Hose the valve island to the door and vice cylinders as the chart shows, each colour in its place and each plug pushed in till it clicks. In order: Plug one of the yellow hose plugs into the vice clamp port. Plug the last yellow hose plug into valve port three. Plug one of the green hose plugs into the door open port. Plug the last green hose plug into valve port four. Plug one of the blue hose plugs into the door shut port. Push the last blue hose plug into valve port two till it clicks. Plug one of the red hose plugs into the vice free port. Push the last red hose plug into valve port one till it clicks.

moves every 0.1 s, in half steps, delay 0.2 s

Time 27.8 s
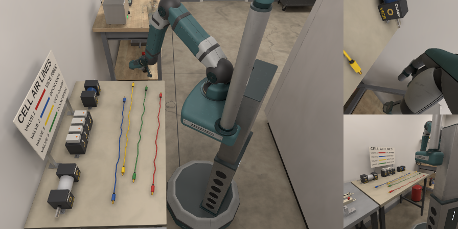C549 R440743553504579562400500508030t515516625i515578625m506543574e492618498

R485520492
R494506495501498501500
hold
hold
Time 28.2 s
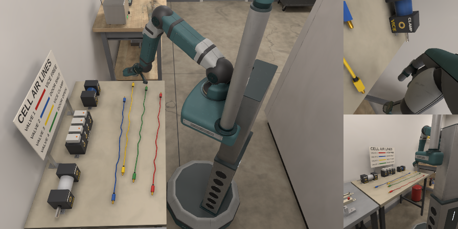C549 R431751550500576565400502498030t515516625i515578625m506543574e486627497

R500526503t500505500i500495500
R502554504
R502566504t500505500i500495500
R501564501t500505500i500495500
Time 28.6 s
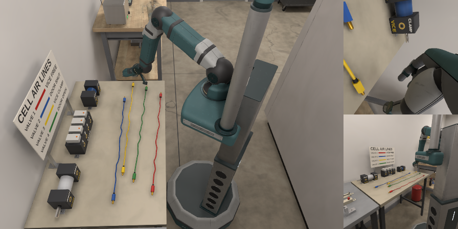C549 R431753550499575566400501498029t515516625i515577625m506543574e485629497

R501562501500502500500t500505500i500495500
R501560501t500505500i500495500
R500546500t500505500i500495500
R500526500500500500500t500505500i500495500
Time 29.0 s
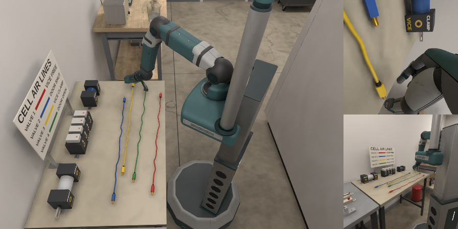C549 R431767550500576565400501499020t515523625i516571626m506543574e483641500

R499510499t500505500i500495500
Rt500505500i500495500
Rt500505500i500494500
Rt499505500i500494500
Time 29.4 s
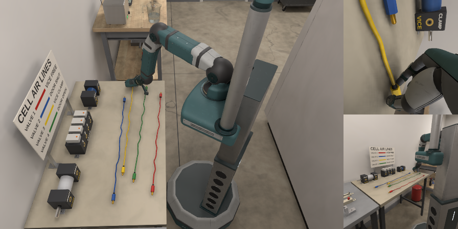C549 R431774551500576565400501499011t516528625i516565626m506543574e482648501

Rt499505500i500494500
Rt500505498i501494498
Rt502515495i503485494m500500497
Rt502519493i503481492
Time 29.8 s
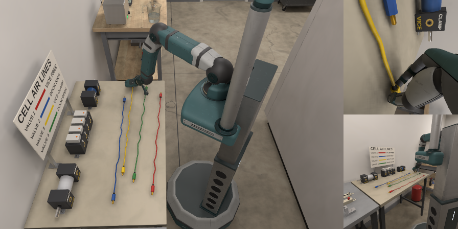C549 R431774550500576565400501499005t515532625i515561626m506543574e482648501

Rt502512496i502489496m500500497
Rm500500497
R500496500t501512496m500500497
R500476500501498499500m500500497
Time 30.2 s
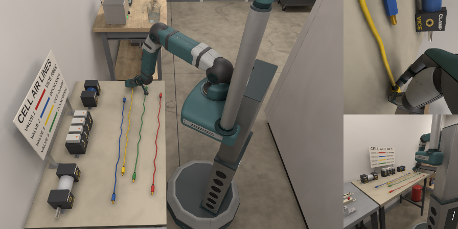C549 R431774551500576565400501499003t515533624i516559625m506544572e482648501

R497454497503496497500
R493438493508488491500m500500497
R488436489513478482500
R485448489517474478500
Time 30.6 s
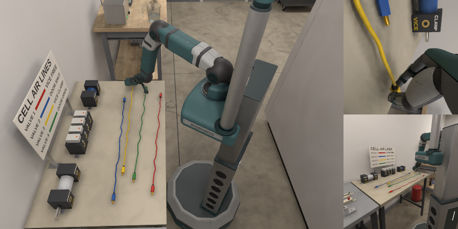C549 R431769550500575566400502497004t515533624i516560625m506544568e482643500

R485466489517474478500t502514495i502486495m500500497
R485478489517474481500t501511496i501489496
R485484489517474481500
R487490488516472479500t501511497m500501498
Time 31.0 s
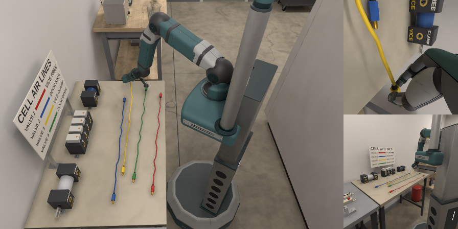C549 R428758548497567574404518481004t516533624i516560625m506544566e483633496

R487492488517472481500
R485496487517472481500
R484498488517472481500
R485500489517472481500
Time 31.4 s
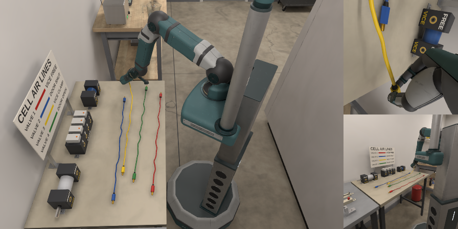C549 R425755546491557582413535465004t516533624i516560625m506545563e481631494

R488500489517472481500
R487502488516472482500
R485504489516472482500
R485504489519472482500
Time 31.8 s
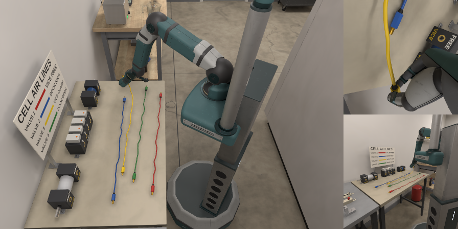C549 R421754543480548586428552454004t516533624i516560625m506545563e480631492

R485504489518472484500
R485504489516472482500
R485506489516470482500
R484506488518470484500
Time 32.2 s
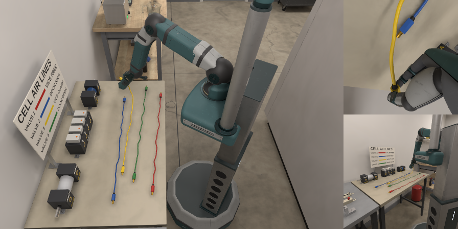C549 R418755541468540586446567449004t516533624i516560625m506545563e478632490

R484506488518470484500
R484506491516470482500
R481508491516470482500
R478510491516470485500
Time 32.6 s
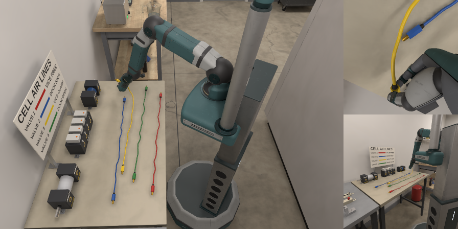C549 R414756539454534582468580449004t516533624i516560625m506545563e477634489

R474516490516470485500
R460528491514474488500
R446540494511478491500
R439536496505484494500t499513496i502487496
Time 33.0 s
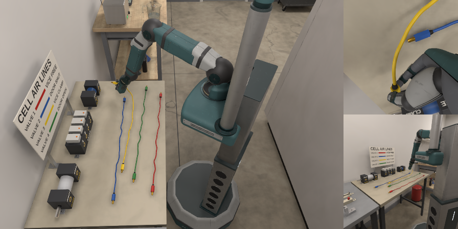C549 R408758536440530574489589455004t516533624i516560625m506545563e475637488

R442524496501492499500t500515495i503485495
R460512496t500518494i503482494
R479504497500498500500t501520493i504480492
R489500498t501518494i503481493
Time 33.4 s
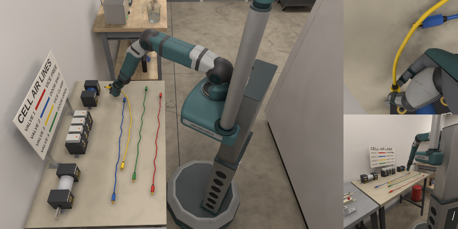C549 R396765535433529568498591459004t516533624i516560625m506545563e472649486

R493500499t500511497i501488496
hold
R497498497
R499498499
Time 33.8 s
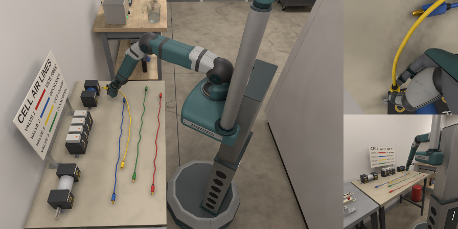C549 R392766535432530567498591459004t516534624i517560626m506545563e471651485

hold
hold
hold
R492500500507490498500
R485502502512482495500
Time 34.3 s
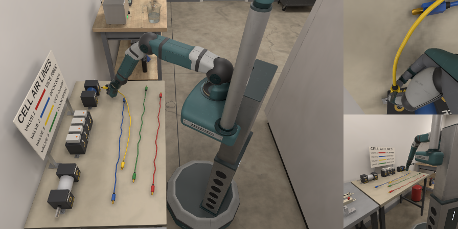C549 R392766535432529567498591459004t516533624i516560625m506545563e471651485

R486502501510486495500
R492500500
R493500499
R496500499
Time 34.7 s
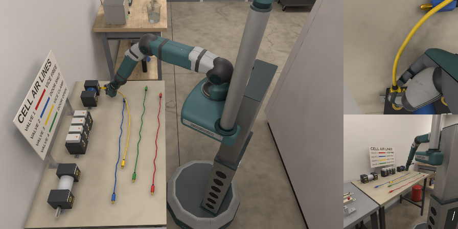C549 R390766535427527563504593464004t516533624i516560625m506545563e471653485

R497500500
hold
hold
hold
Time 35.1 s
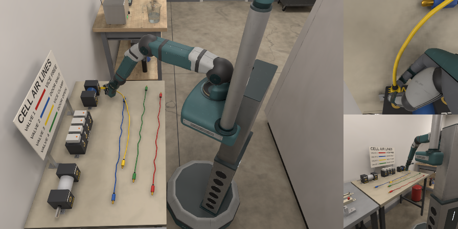C549 R388766535427527563504593464004t516533624i516560625m506545563e471654485

hold
hold
hold
hold
R494498500t501514495i502486495
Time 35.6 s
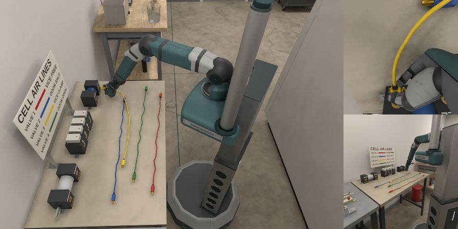C549 R388766535427527563504593464004t516533624i516560625m506545563e471654485

R492498500t502520492i504480492
R490498499t502521492
R489498501501498501500t502523491i504476490
R486498501t501527489i503472487
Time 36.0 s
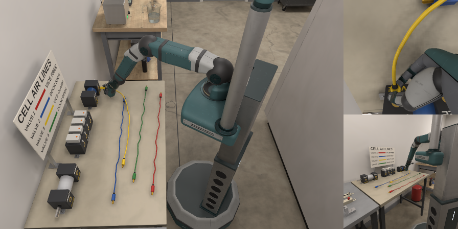C549 R388766535427527563504593464003t516534624i517560626m506545563e471654485

R483496501500500500500t502531486i504468483
R479494503t503535483i506464480
R479492503t504538479i508461476
R475492501t504542476i509458473
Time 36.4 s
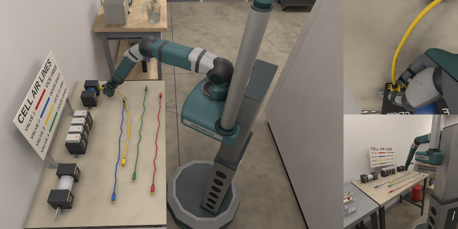C549 R386766535427528562504593464003t517535624i516560625m506545563e470655484

R470490503t504541476
R472490504t504541476
R482494502500500503500
R493498502
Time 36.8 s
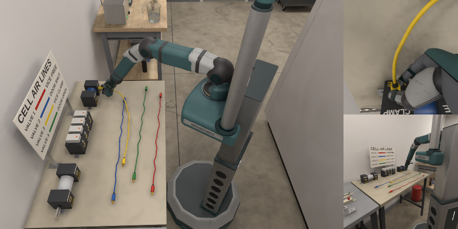C549 R384765535427528562505593464002t518536623i516561625m506545563e470657484

R504504501
R507506501501500501500
R508506500
Rt504537479i508460477
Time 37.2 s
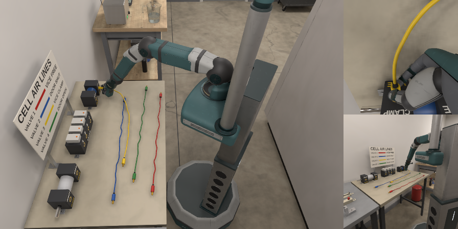C549 R385765535427528562504593464002t517536623i516561625m506545563e470656484

Rt505541476i509457473
R506504500
hold
R506502500t504532484i507466482
R503500500500500500500t501512496i502487496
R499496501t500499500i500501500
R497496500t500497500i500503500
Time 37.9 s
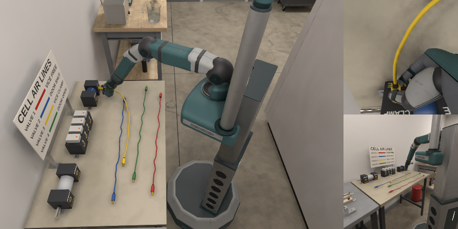C549 R385766535427527562504593464002t516536623i516560625m506545563e470656484

Rt500495500i500505500
Rt500491500i500506499m500499505
Rt499493500i500506499m500499504
Rt499496501i500502500m500499508
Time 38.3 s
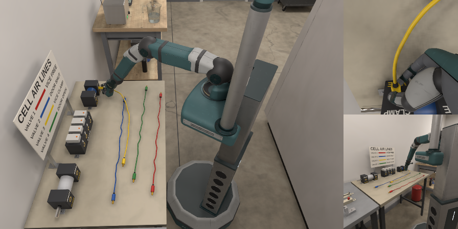C549 R385765535427527562504593464007t516533624i515565626m506545563e470656484

Ri500499500m500499507
Rm500500506
Rm500500502
R503498497t500494500i500505500m500501502
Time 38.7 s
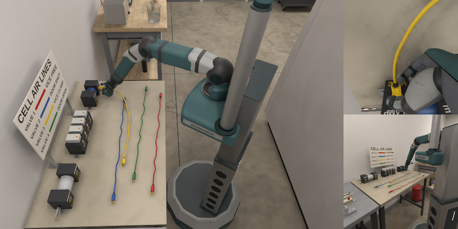C549 R384765535427527562504593464015t516526624i515569625m506543570e470656484

R509484487499502501500t500492500i500507500
R517468472494506503500
R527460452486514506500
R532462435479520511500
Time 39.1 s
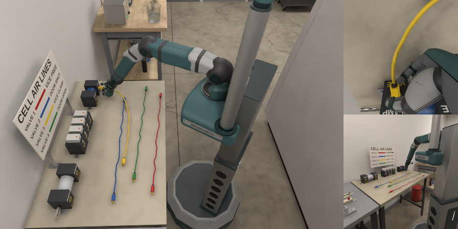C549 R385764534427527563503593464021t515522625i516572625m506544574e470654484

R529468432477524511500
R526474435474526511500
R524480438474526511500
R522484439475524510500
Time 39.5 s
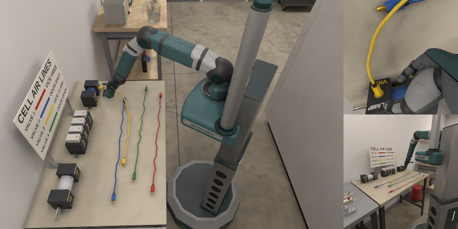C549 R392756522434531568492587452026t515519625i516575625m506544574e470639479

R522486439475524510500
R521488441475526510500
R520488442475524510500
R518490444474524508500
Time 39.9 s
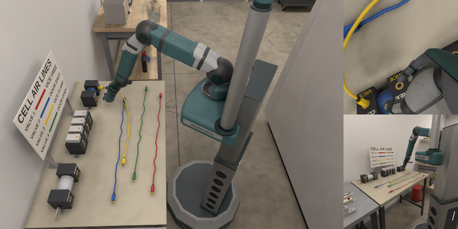C549 R398753509444540573475575439026t515519625i516575625m506544574e471630473

R518490444474526508500
R518490444474524508500
R520492445474524508500
R518492447474524508500
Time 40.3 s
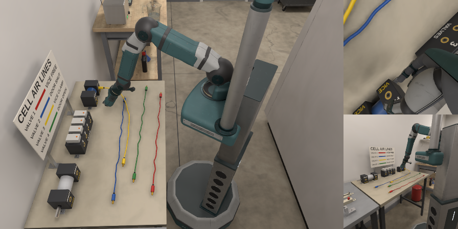C549 R403751497455551573458560432026t515519625i516575625m506544574e471624467

R518494447473524506500
R516494447473524506500
R517494448473526506500
R517494448473526506500
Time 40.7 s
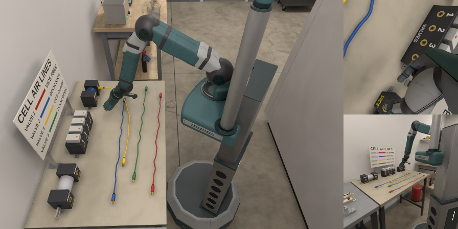C549 R407749485465563569442544431026t515519625i516575625m506544574e472620462

R517494448473524506500
R518496447473524506500
R518496447472524504500
R517496448472524504500
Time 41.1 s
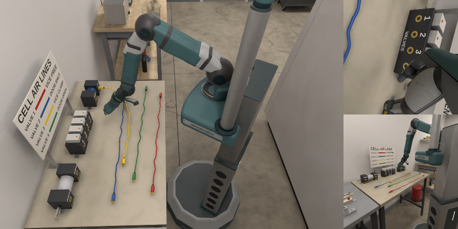C549 R412749474475575561428527436026t515519625i516575625m506544574e473616458

R519498449472524504500
R517498451472524504500
R519498449472524501500
R519498449472524501500
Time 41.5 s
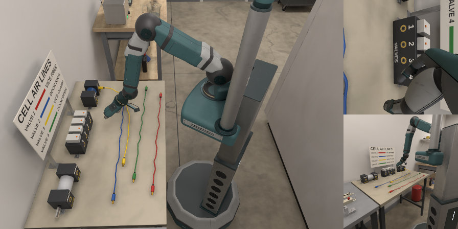C549 R416748462482586548416512447026t515519625i516575625m506544574e474614453

R519500449472524501500
R519502449472524501500
R519502449472524501500
R519502449472524501500
